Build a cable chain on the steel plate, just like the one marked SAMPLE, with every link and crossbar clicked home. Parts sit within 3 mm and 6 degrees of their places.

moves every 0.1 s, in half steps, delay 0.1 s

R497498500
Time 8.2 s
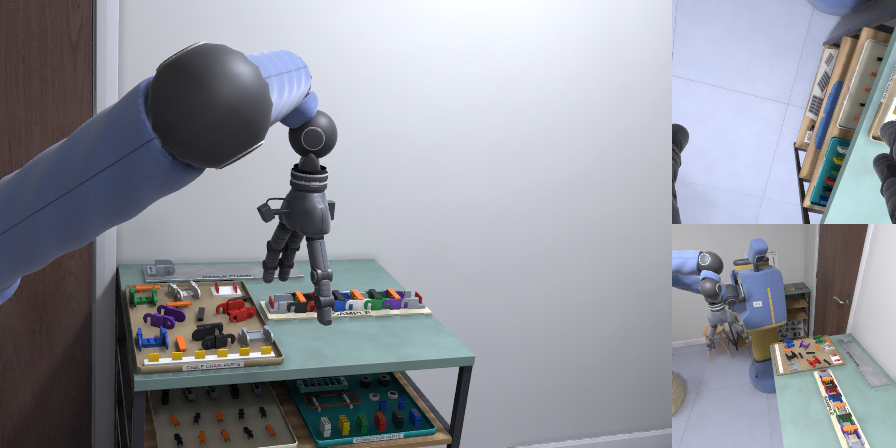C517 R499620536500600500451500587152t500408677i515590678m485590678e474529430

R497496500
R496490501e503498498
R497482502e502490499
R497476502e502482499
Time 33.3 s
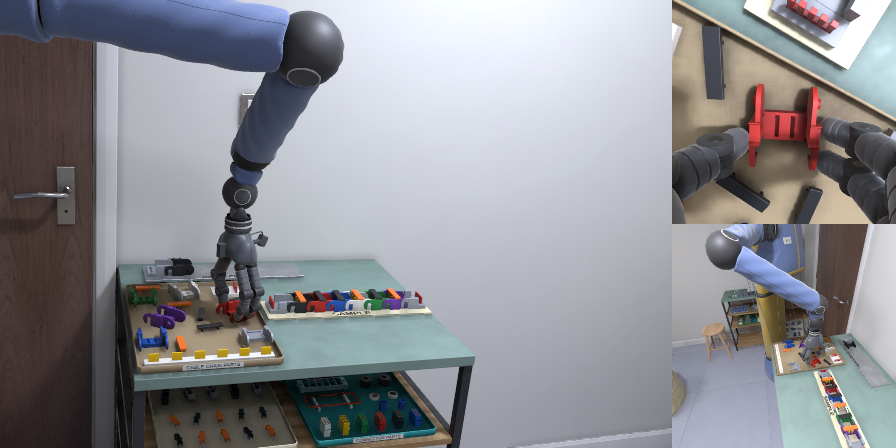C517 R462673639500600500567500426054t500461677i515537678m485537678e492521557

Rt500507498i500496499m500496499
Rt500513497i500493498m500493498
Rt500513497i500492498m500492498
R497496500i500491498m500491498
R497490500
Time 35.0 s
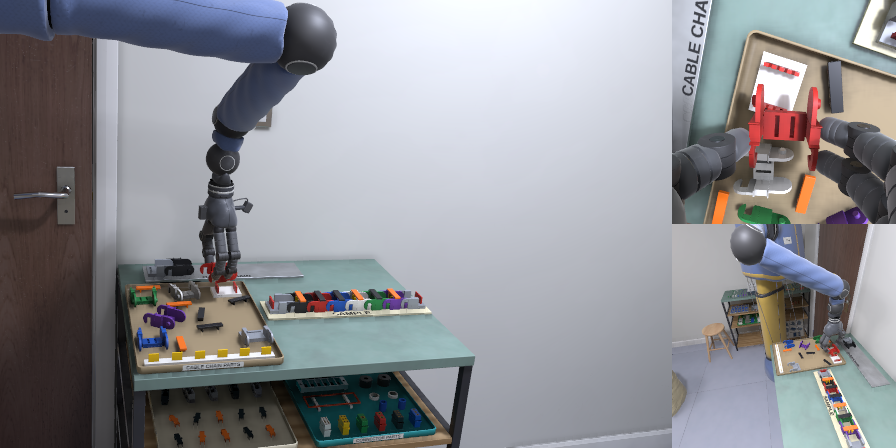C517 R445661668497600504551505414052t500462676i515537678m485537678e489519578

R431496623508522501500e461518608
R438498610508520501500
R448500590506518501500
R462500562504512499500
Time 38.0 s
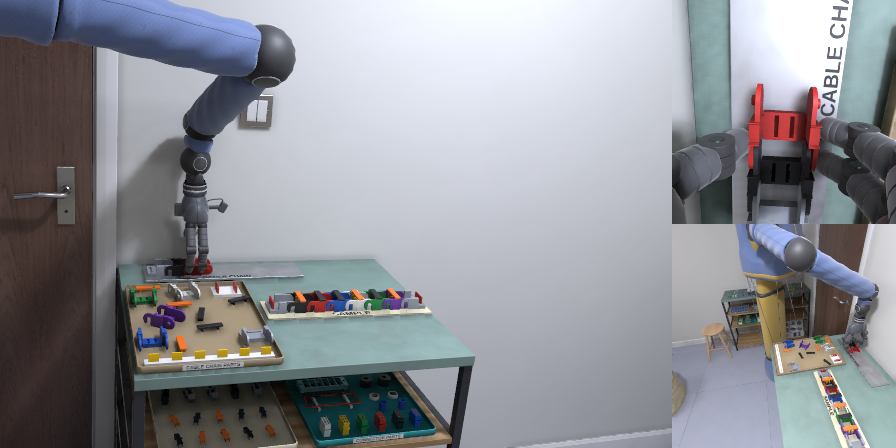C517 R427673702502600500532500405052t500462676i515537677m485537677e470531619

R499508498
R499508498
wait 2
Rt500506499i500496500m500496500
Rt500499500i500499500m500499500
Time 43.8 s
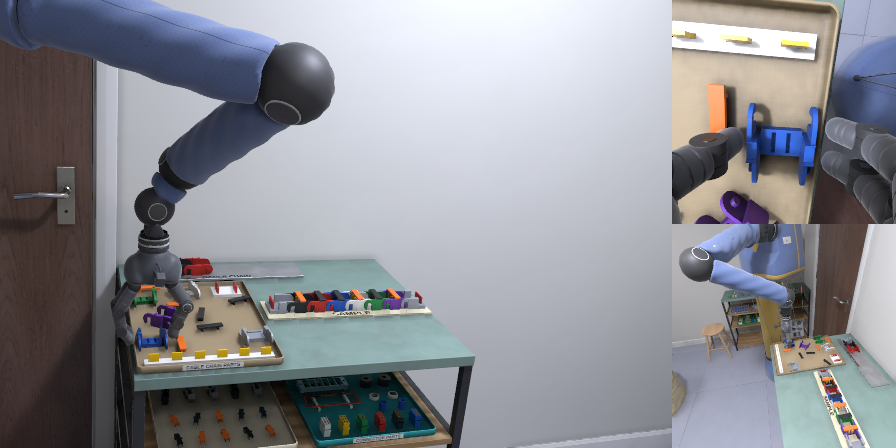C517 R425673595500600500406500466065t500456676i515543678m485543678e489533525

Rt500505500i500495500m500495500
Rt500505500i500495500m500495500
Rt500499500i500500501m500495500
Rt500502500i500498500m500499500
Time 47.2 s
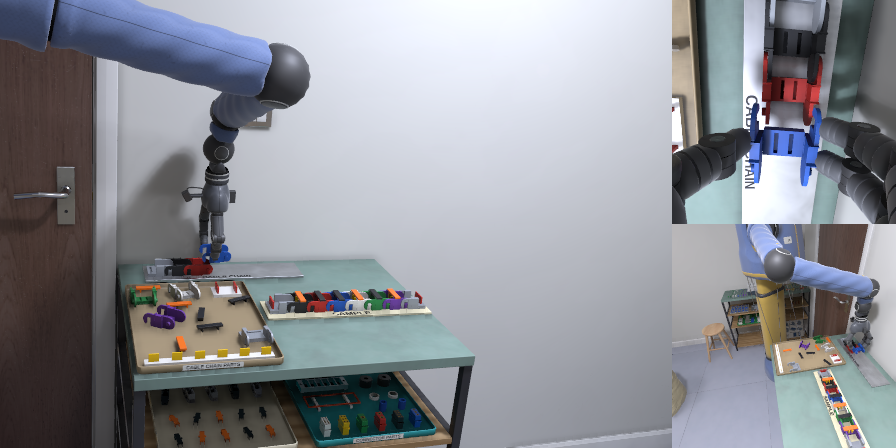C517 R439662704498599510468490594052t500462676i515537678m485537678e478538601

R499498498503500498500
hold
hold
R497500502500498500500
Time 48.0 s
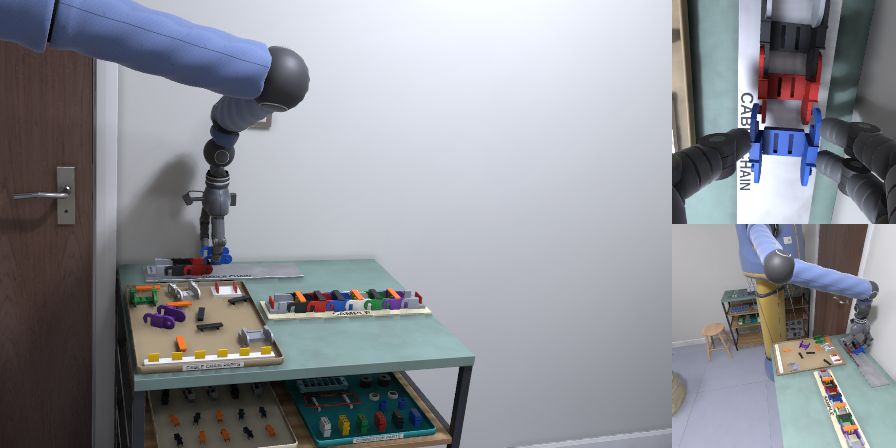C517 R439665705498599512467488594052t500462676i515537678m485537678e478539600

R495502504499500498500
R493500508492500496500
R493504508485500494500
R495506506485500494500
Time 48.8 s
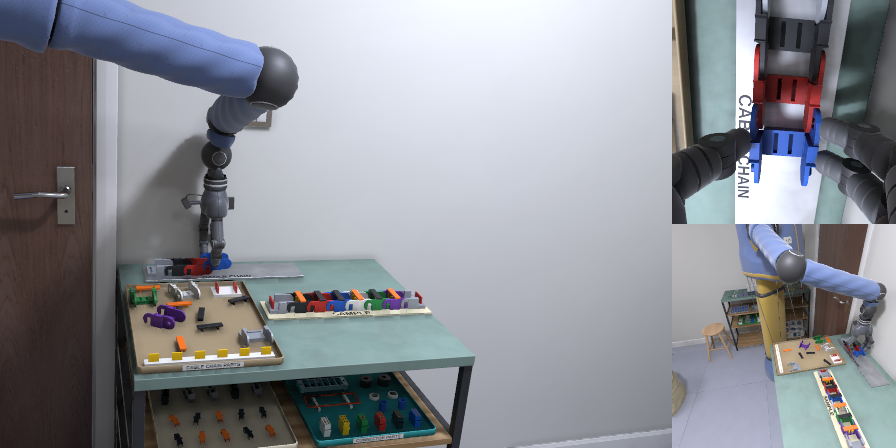C517 R439669706501600502467499594052t500462676i515537678m485537678e473541611

R496516498
R497514500
R497510500
R497506500
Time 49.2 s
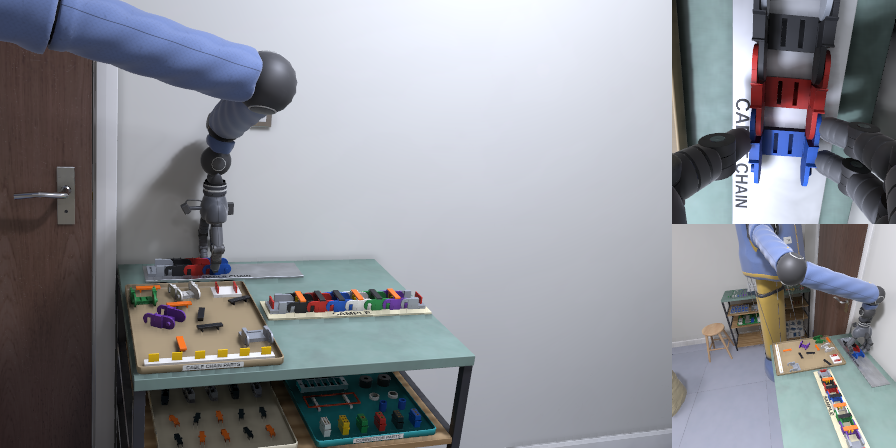C517 R439672706501600502467499594052t500462676i515537678m485537678e472543611

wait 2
Rt500506499i500495499m500495499
Rt500500501i500500501m500500501
R497506500500500500500t500499500i500502500m500502500
Rt500498500i500503500m500503500
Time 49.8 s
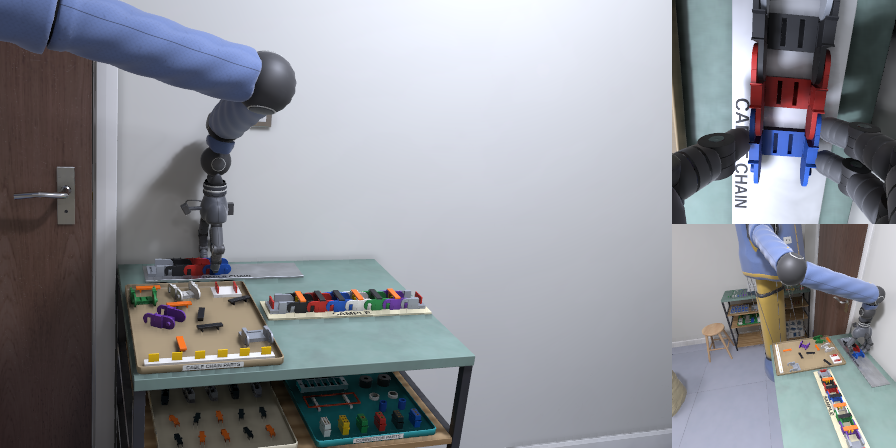C517 R439672706502600502466499594053t500461677i515538678m485537678e472543611

R497498500t500497500i500504500m500504500
Rt500492500i500507500m500507500
Rt500492500i500507500m500507500
hold
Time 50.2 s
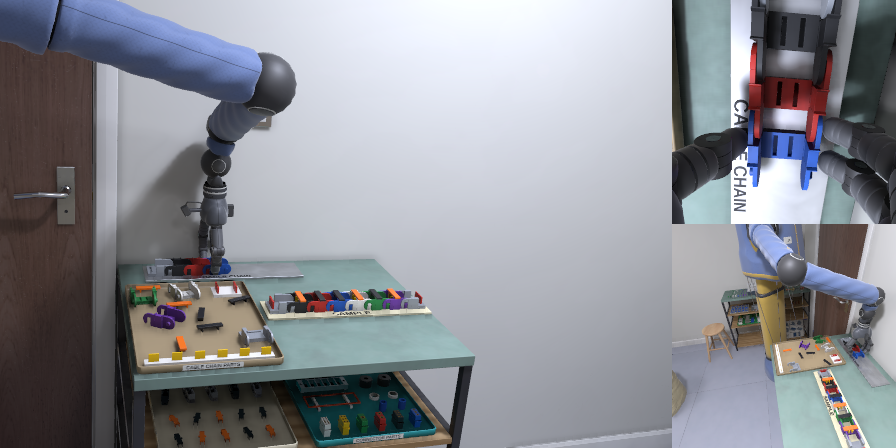C517 R439673706501600502466499594062t500457677i515542678m485542678e472544611

Rm500503500
hold
R497494500
R497486500
R497476500e502484503
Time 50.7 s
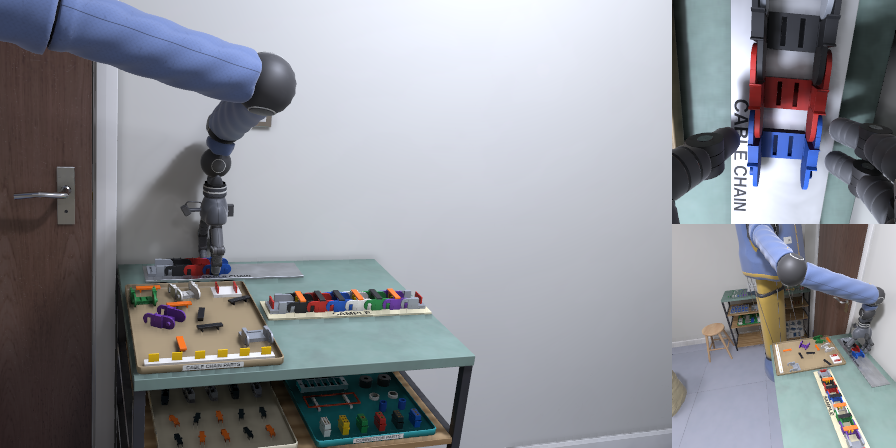C517 R439673706501600502466499594073t500452677i515547678m485547678e472544611

R497468500
R496464495500494500500
R495464486498486501500
R492470473498472501500
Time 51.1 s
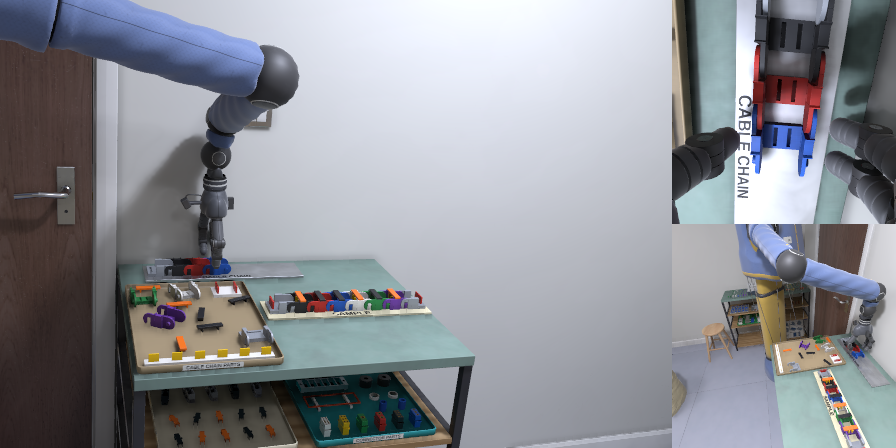C517 R439667706501600502465499594073t500452677i515547678m485547678e473540611

R487484460499454498500
R484496447499436498500
R483498438498424501500e520480467
R482498433498420501500e520476467
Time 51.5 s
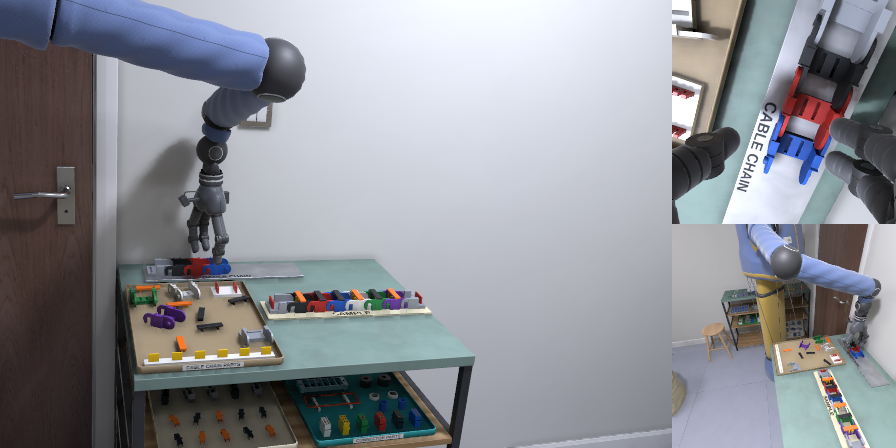C517 R437664698501600502437499578073t500452677i515547678m485547678e476536606

R479496433498418501500
R481496432497418500500
R482496433498418501500
R482498433498418501500e516480468
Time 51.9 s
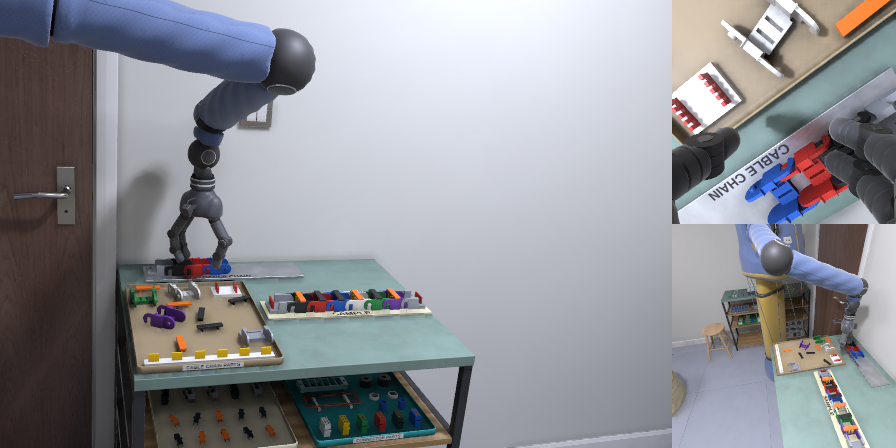C517 R433664684500600501404500530073t500452677i515547678m485547678e481531598

R482498433499416498500e514478472
R484496439499422498500e512482473
R484498447498432501500e511486474
R488500458498448501500
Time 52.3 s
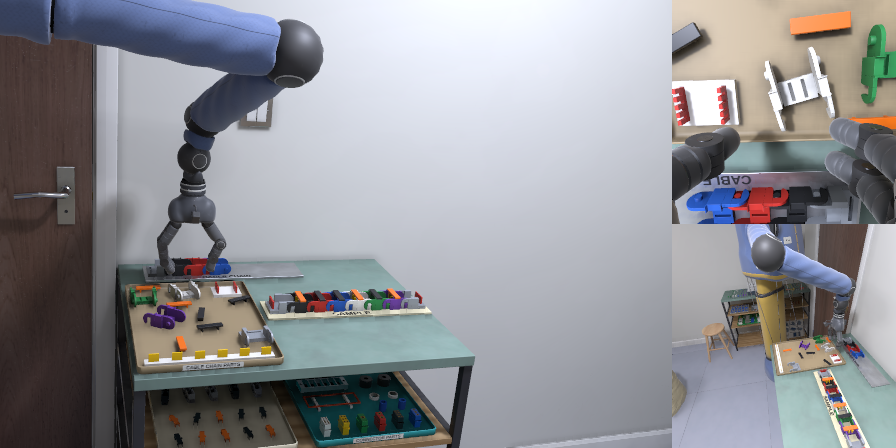C517 R430664671500600501404501471073t500452677i515547678m485547678e484526592

R492500473500466500500
R493502485499482498500
hold
R496498498500498500500
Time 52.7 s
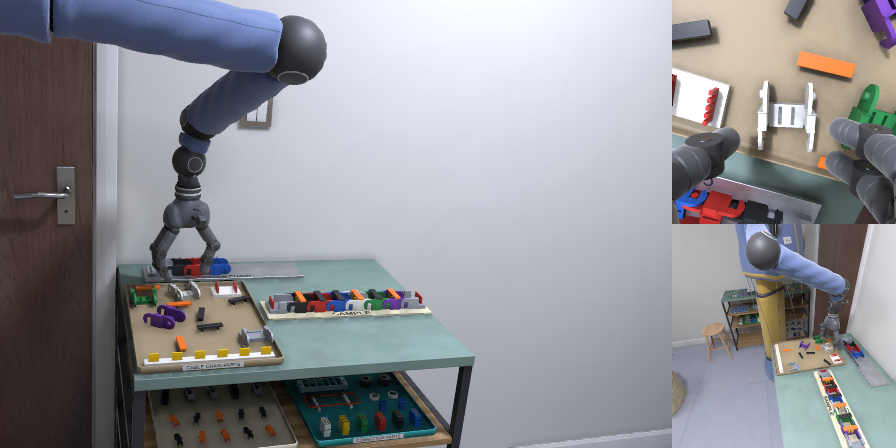C517 R429664664500600501416500445073t500452677i515547678m485547678e485525589

R497496500
hold
R496500498t500502500i500498500m500498500
R496508498t500509499i500493499m500493499
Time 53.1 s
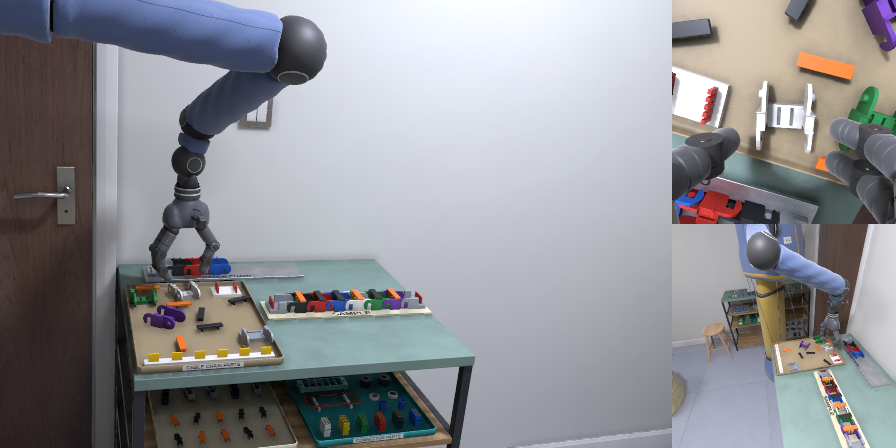C517 R428664664500600501417500445073t500452677i515547678m485547678e485525589

R496520498t500503500i500497500m500498500
R496532498t500511498i500492499m500492499
R496536498t500497501i500501501m500501501
R497528500500500500500t500496501
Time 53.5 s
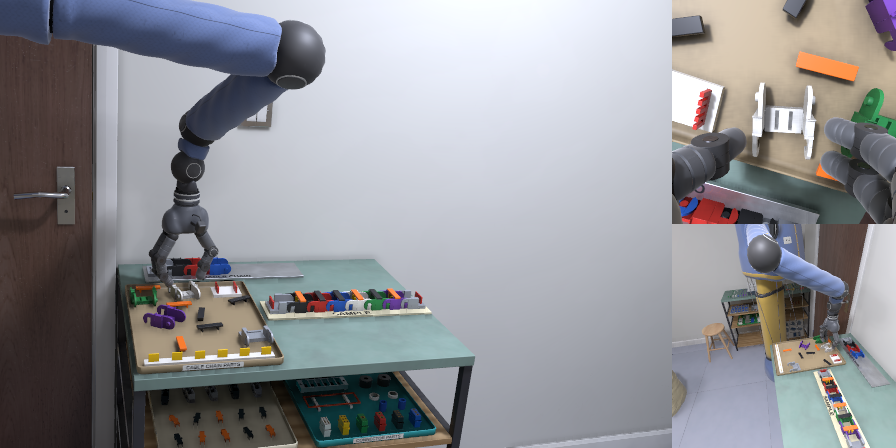C517 R428669664500600500417500445061t500458676i515542678m485542677e484528590

R497514500t500494501
Ri500502500
hold
hold
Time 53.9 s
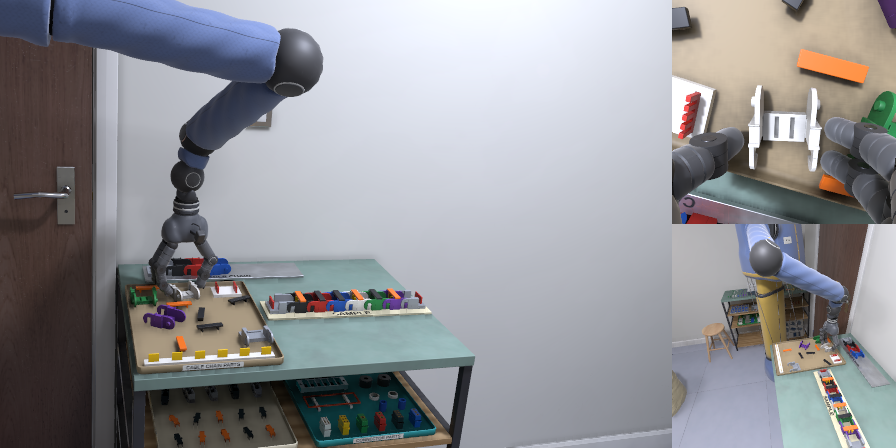C517 R428673664500600500417500445066t500455677i515543679m485543678e484530590

R497498500
Rt500505500i500495500m500495500
hold
Rt500505500i500495500m500495500
Rt500505500i500494500m500494500
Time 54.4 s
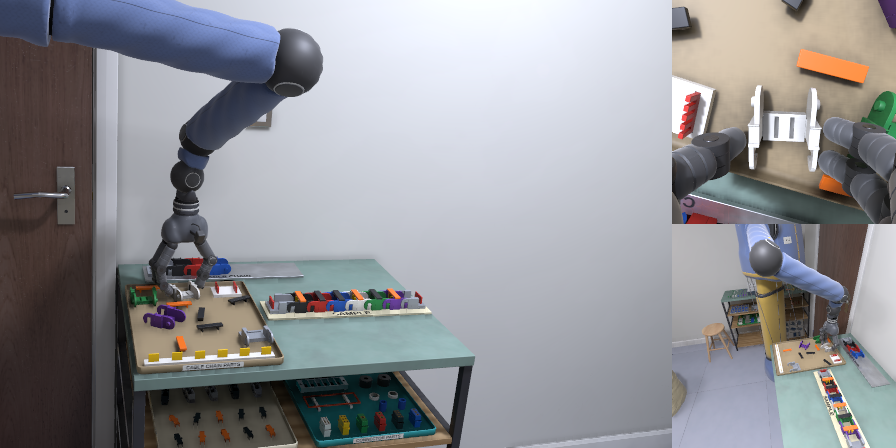C517 R428673664500600500417500445060t500458677i515541679m485540678e484530590

Rt500505500i500494500m500494500
Rt500501500i500494500m500499500
R497494500t500504499i500498499m500497499
R497486500t500509498i500495498m500494498
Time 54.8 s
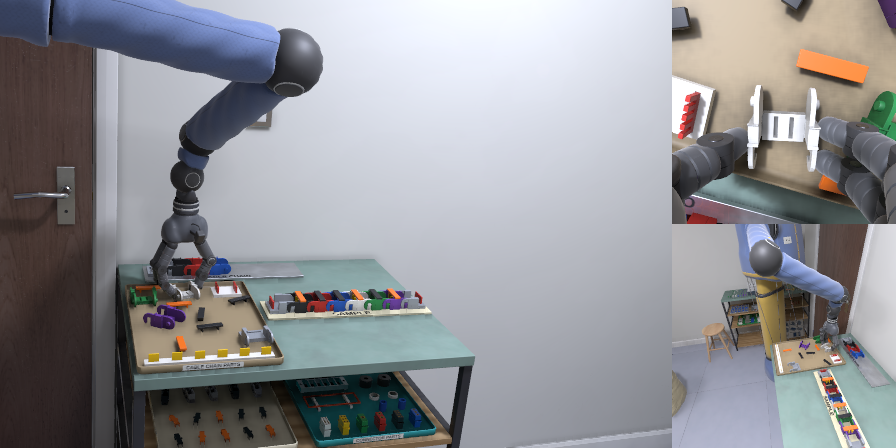C517 R428673664500600500417500445054t500460677i515537679m485537679e484530590

R497478500t500514497i500492498m500491498
R496470498i500491498m500491498
R497462500500498500500t500513497i500490498m500490498e505474496
R501450504500494500500
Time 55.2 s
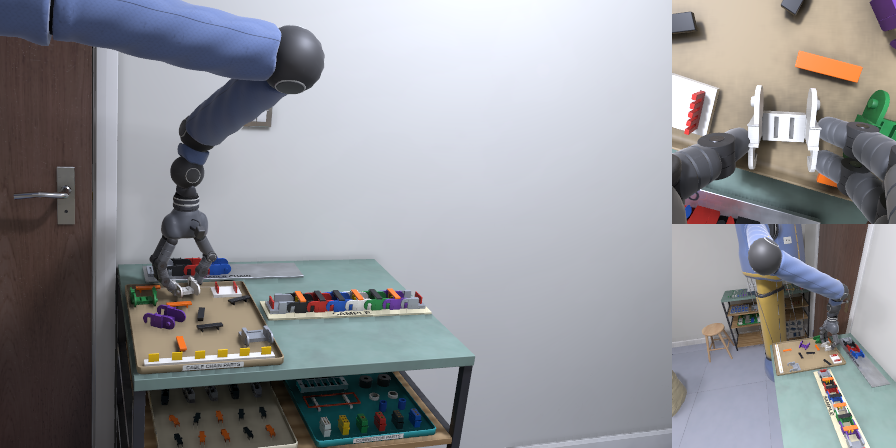C517 R428670663500600500417500445052t500462677i515536678m485537678e484529589

R506452518499484498500
R514468535500470497500
R525486556502454496500
R536494573504438495500
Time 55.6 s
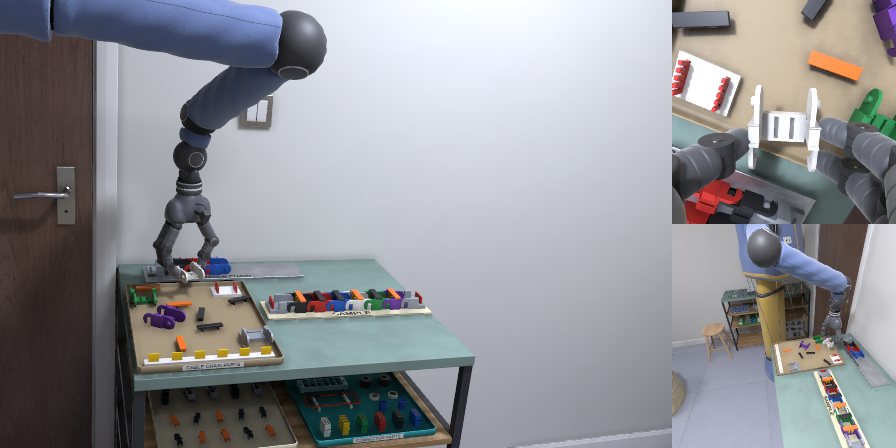C517 R430662667500600501424501435052t500462677i515536678m485536678e484522591

R543496586504428495500e486478544
R545496592506422495500e482474549
R547494595508420497500
R548496592508422497500
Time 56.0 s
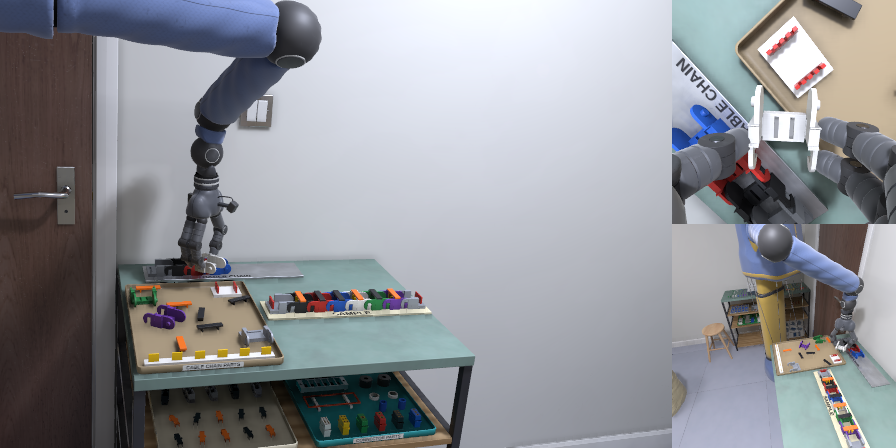C517 R439661685502600504464505407052t500462677i515536678m485536678e481518601

R543498586508428497500
R537502572508436497500
R528504554507450500500
R518504537506468501500
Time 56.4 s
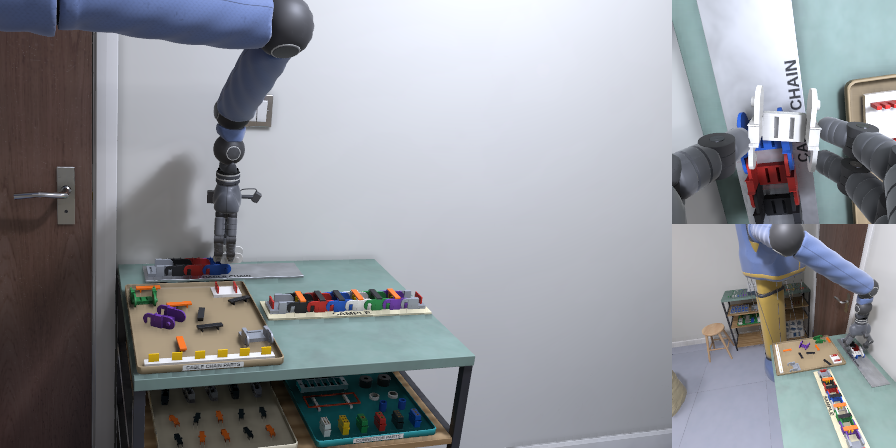C517 R448662703500600509516509402052t500462677i515536678m485536678e477515609

R506504518503484500500
R499502506502494499500
hold
R499496498502500499500
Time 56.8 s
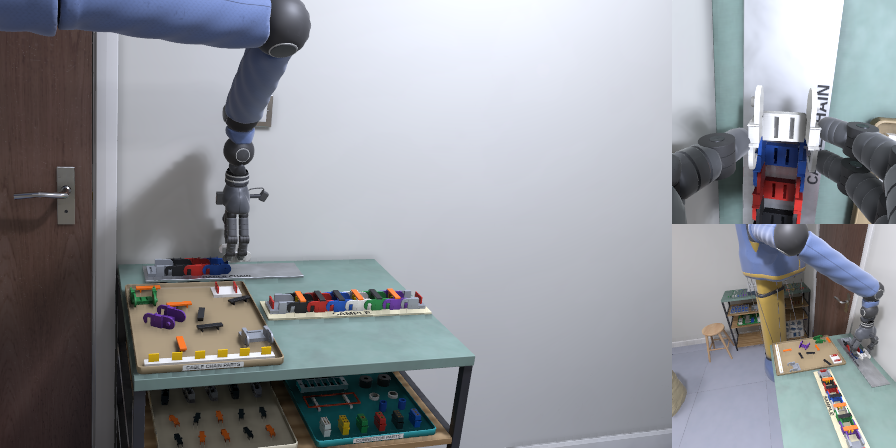C517 R451663708498599510532511406052t500462677i515536678m485536678e476515612

hold
R497500500
R493504500500502500500
R493508500e494510509
